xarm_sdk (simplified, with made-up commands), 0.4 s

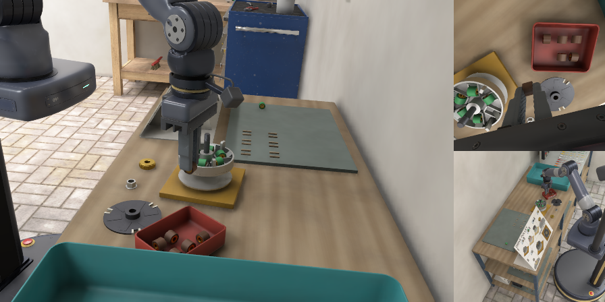R 580 -214 121, 0 0 -100, -11 -99 0, 14. Base. Camera 796 -797 445, -22 87 -44, 96 28 7
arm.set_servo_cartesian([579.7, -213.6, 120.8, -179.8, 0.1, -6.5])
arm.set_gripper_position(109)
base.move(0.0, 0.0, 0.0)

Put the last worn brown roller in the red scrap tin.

arm.set_servo_cartesian([596.9, -258.7, 61.3, -179.8, 0.2, -24.6])
arm.set_gripper_position(0)
